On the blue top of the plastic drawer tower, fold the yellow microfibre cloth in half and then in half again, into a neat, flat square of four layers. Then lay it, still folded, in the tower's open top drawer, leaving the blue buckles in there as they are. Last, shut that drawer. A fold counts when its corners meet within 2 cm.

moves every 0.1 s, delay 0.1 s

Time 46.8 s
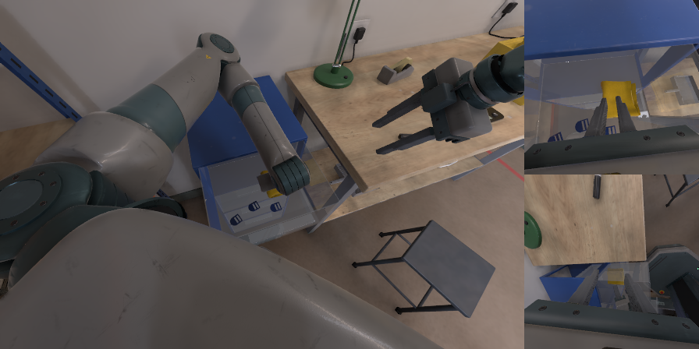C559 R568584324477593530498530405060e645515246 L507642330493588547595490531021e467559364

L521438472490500497500e513431496
L515442469489500498496
L511448464488500499500
L510454458488501499497
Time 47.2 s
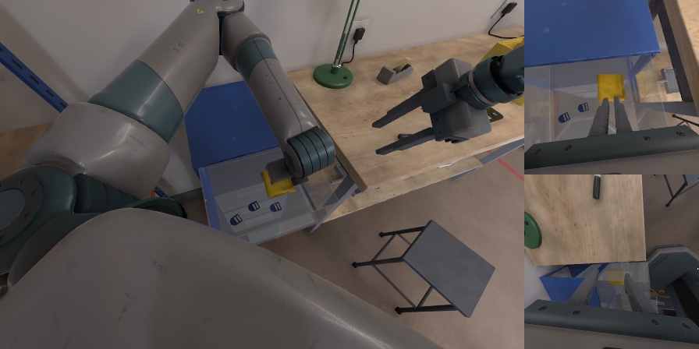C559 R568584324477593530498530405060e645515247 L514621320497593537594491532013e472537363

L511461452489501499500
L512467448490500500500
L512473444490500500500
L513479442490500500491
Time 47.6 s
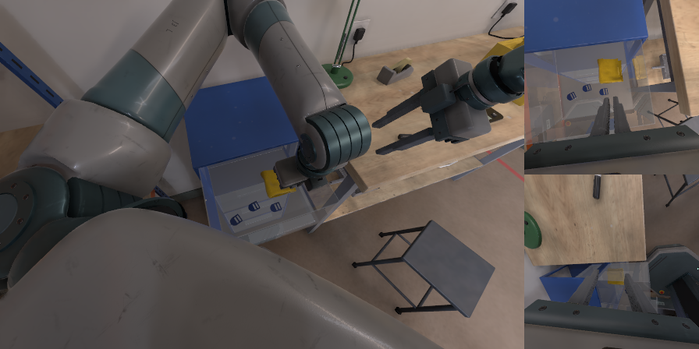C559 R568584324477593530498530405060e645515247 L518608304498597525595494532009e479526360

L513487440490500499500
L513496440491500499500
L512509441491500499500
L511522446491501499500
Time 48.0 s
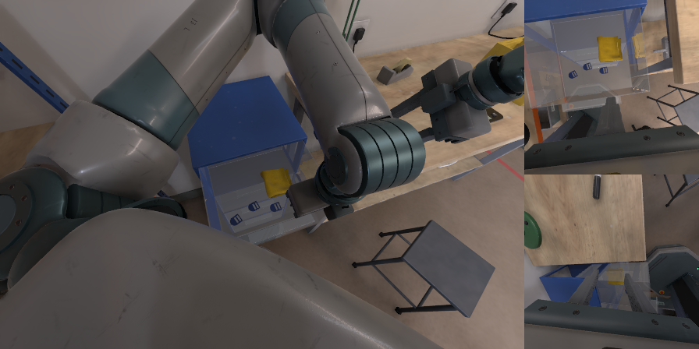C559 R568584324477593530498530405060e645515247 L523604283499599515595496532000e493523352

L507537458491501499500
L504547472491500499500
L500548485492500499500
L499542494494500499500
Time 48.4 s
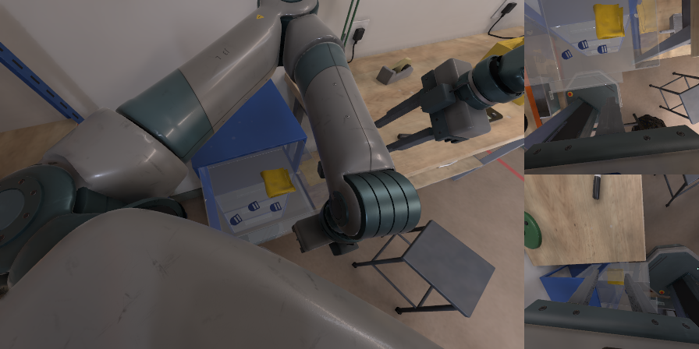C559 R568584324477593530498530405060e645515247 L526617270499600505595499532000e506535347

L498526499
L499512499
L499503499
hold
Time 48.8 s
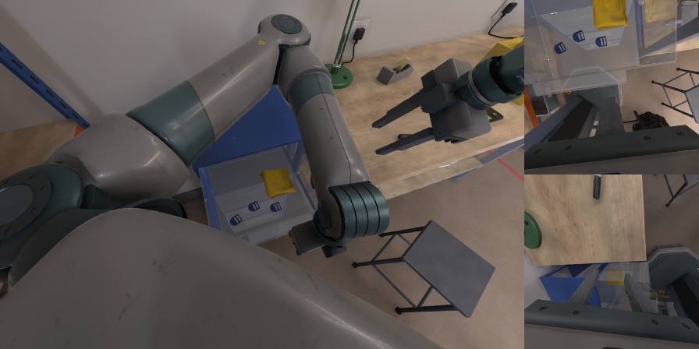C559 R568584324477593530498530405060e645515247 L526626269500600501595500532000e505546349

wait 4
L498499500
hold
hold
hold
L496499508
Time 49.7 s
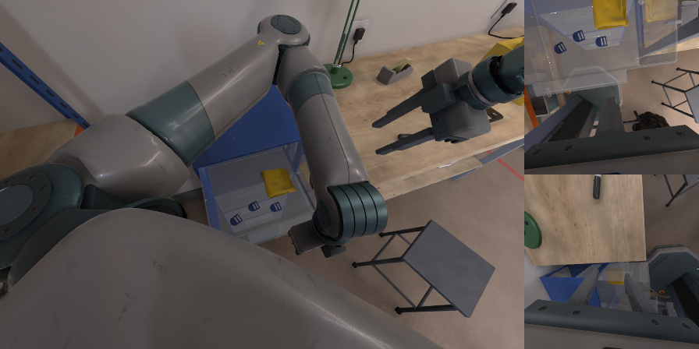C559 R568584324477593530498530405060e645515247 L526626269500600501595500532000e504546349

L494499516
L491499523499500500500
L489499527
L487499533
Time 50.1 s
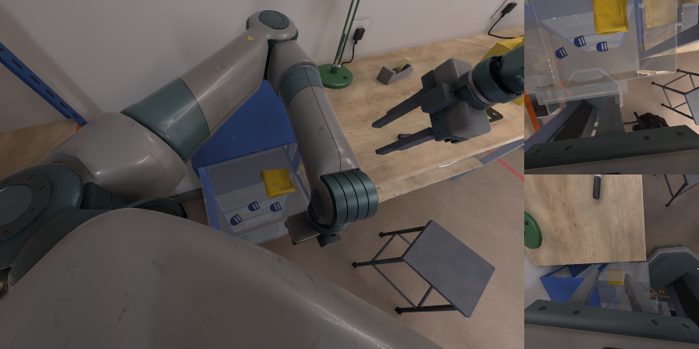C559 R568584324477593530498530405060e645515247 L524626275500600500595500532000e499545352

L486499538
L484499543
L484499545
L484499546501500500500
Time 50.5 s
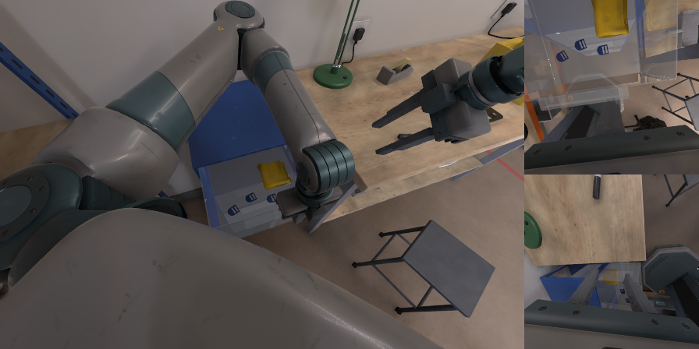C559 R568584324477593530498530405060e645515247 L519626288500600499595500532000e483544361

L484499545
L484499545
L484499545
L484499545
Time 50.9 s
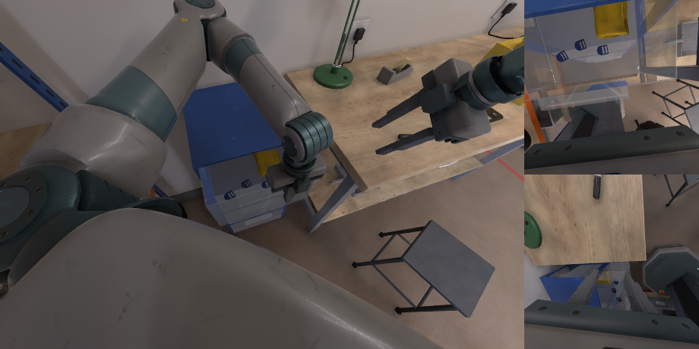C559 R568584324477593530498530405060e645515247 L514626304500600500595500532000e463542366

L484499545
L484499545
L484499544
L486499540
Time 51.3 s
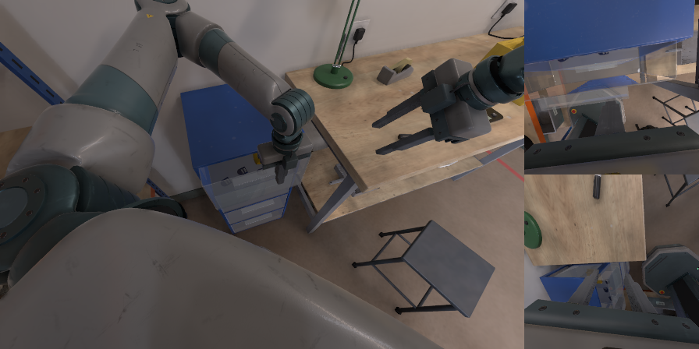C559 R568584324477593530498530405060e645515247 L508626321500600500595500532000e440541367

L487499535
L490499526
L493499519
L495499512
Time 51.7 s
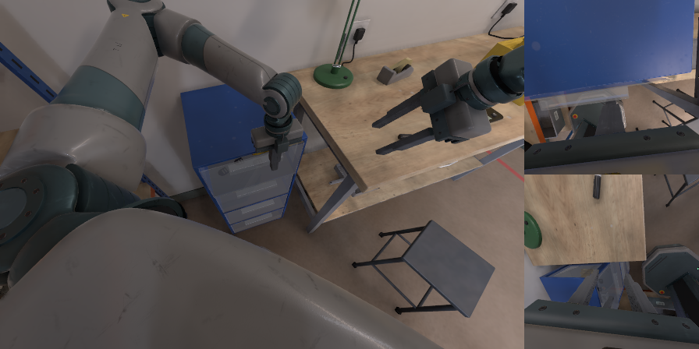C559 R568584324477593530498530405060e645515246 L505626331500600500595500532000e431540367

L497499508
L498499504
hold
hold
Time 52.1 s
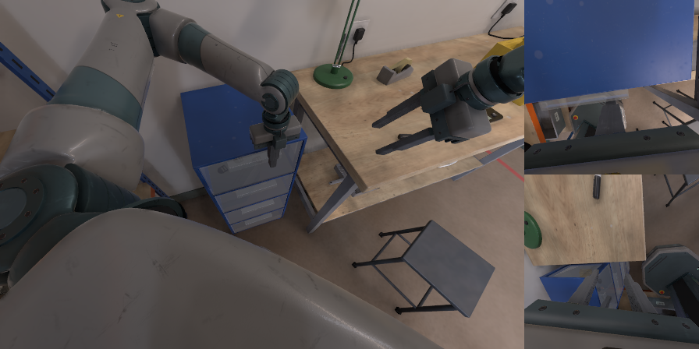C559 R568584324477593530498530405060e645515247 L504626333500600500595500531000e428540367

hold
L503494491500500500532
L506486480501500500540
L509472471500500500540e525479500
L509460471500500500540
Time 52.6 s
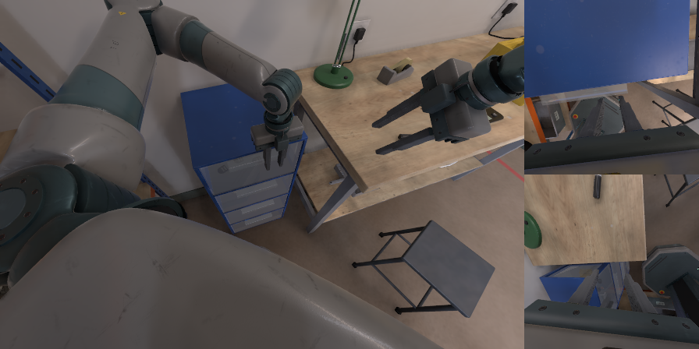C559 R568584324477593530498530405060e646515246 L506623329500600500595500532043e431539366

L507450476500500500540
L505447482500500500528
L503452488
L502460493
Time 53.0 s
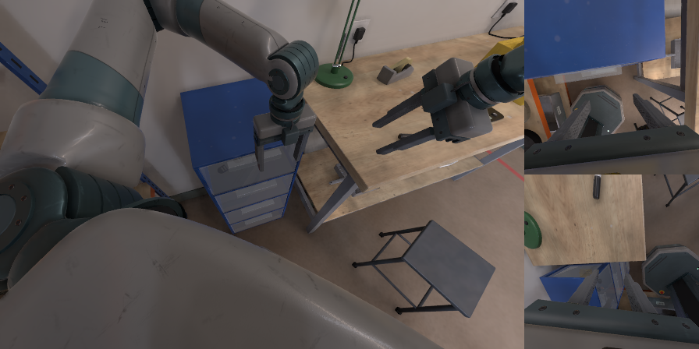C559 R568584324477593530498530405060e645515246 L508606322500600501595500532100e437527366

L500475496
hold
hold
hold
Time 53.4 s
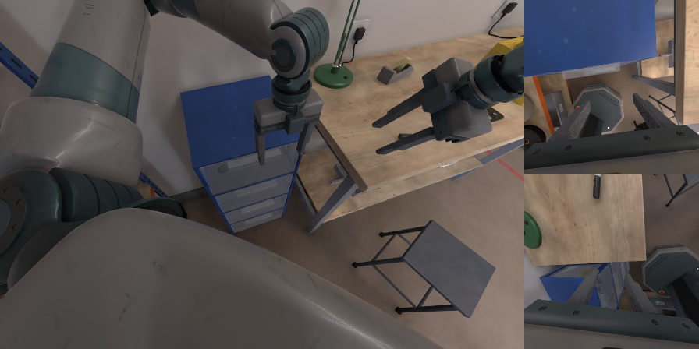C559 R568584324477593530498530405060e645515246 L509598321500600500595500532100e437521364

L500499499
hold
hold
hold
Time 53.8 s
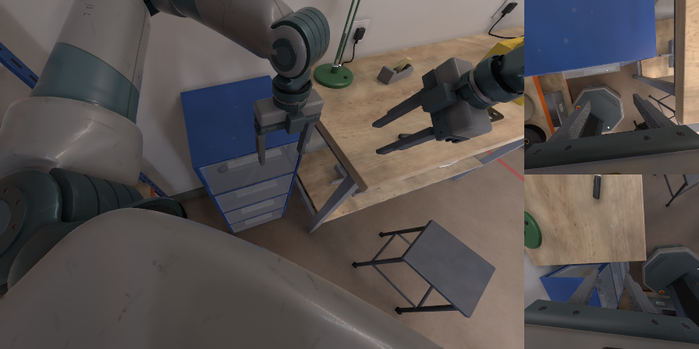C559 R568584324477593530498530405060e645515246 L509598321500600500595500532100e437521364

hold
L500499499
hold
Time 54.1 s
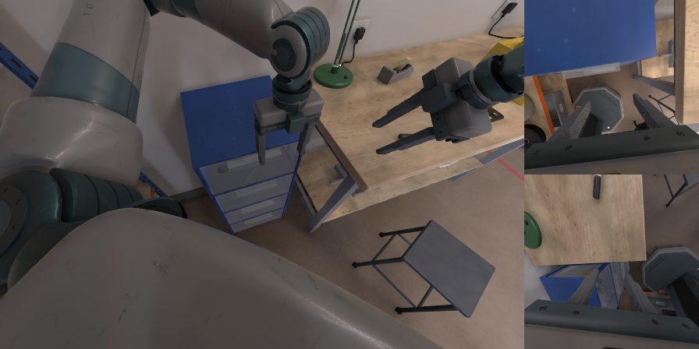C559 R568584324477593530498530405060e645515246 L509598321500600500595500532100e437521364

hold
hold
hold
hold
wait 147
done
